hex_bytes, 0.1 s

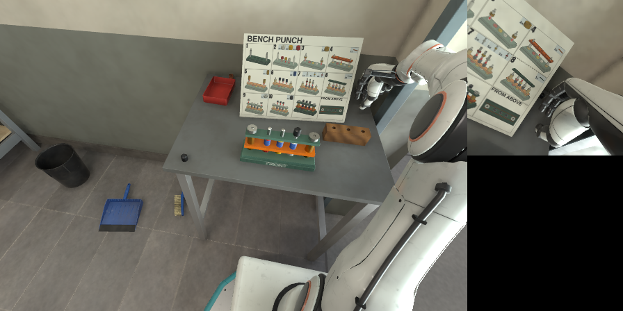R 490 512 683, 3 99 12, 19 -13 97, 29, tips 21 42 176, 34 92 178, 9 92 178, -14 57 94, -30 55 85. Base. Camera 597, 0 78 63, 100 0 0

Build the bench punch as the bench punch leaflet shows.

7FC89785A800800800C91800800800800800800800800800800800800800800800800800800
